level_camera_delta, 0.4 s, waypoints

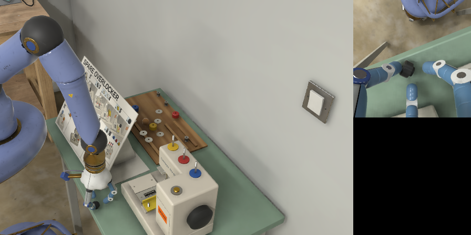R -211 1011 877, -4 100 2, 37 0 93, 35, tips 0 -26 146, 22 13 147, -22 13 147. Base. Camera 1037, 2 61 79, 100 -4 0

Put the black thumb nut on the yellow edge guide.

R511491525500500500501t500500501i500500500m500500500 B500500500
